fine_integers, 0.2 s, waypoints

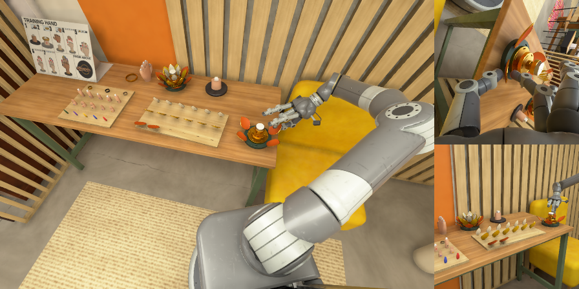R 537 -243 60, -8 72 -69, -9 69 72, 14, tips 0 -19 176, 30 109 168, 0 18 178, -30 108 169. Base. Head -10 56. Camera 10 144 772, 55 -10 -83, -17 -98 0
53654,-24268,6023,1739,-28538,-12146,1367,0,-1913,17568,3034,10916,16844,0,1784,17770,-3034,10828,16937,0,0,0,-1746,9758

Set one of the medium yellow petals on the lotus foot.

53623,-24477,6219,1736,-28541,-12143,1524,0,-2023,17563,3034,12216,15944,0,1853,17770,-3034,12328,15837,0,1,-4,-1767,9759
